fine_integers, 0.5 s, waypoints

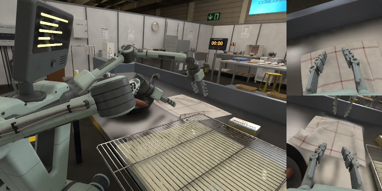R 492 418 967, 57 63 -52, 74 -68 -1, 54. L 674 607 989, 39 39 -83, 70 -72 0, 55. Camera 510 -400 1268, -18 93 -32, 98 20 5
49167,41826,96706,-22382,-9792,-12459,5359,67429,60660,98852,-26058,-10557,-7852,5451

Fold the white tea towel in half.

49650,43177,93239,-22283,-9631,-12689,5360,68380,61405,93575,-25824,-10432,-8376,5451
